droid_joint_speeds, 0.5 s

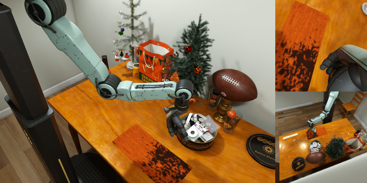R joints 61 28 77 2 -105 -130, 337 -521 963, -17 -56 -81, 30 75 -58, 96, tips 19 -2 148, 27 114 150, 5 114 150, -16 115 146. Torso joints 792. Camera -247 -813 1759, 55 54 -64, 70 -71 0

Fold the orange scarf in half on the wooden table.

done
